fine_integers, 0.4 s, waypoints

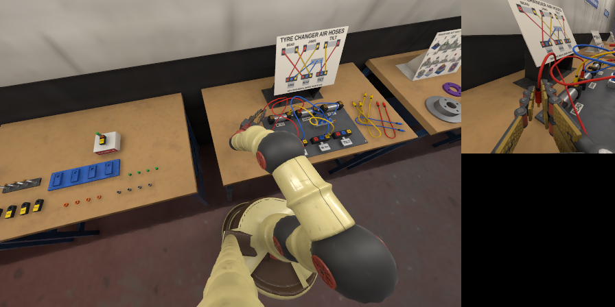R 662 132 129, 90 -39 -17, -40 -92 0, 12. Base. Camera 37 208 859, 41 7 -91, 18 -98 0
66220,13217,12853,21708,-4494,18323,1165,0,0,0

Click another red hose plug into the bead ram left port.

66275,7100,11605,21689,-4490,18370,0,-2,-5,2
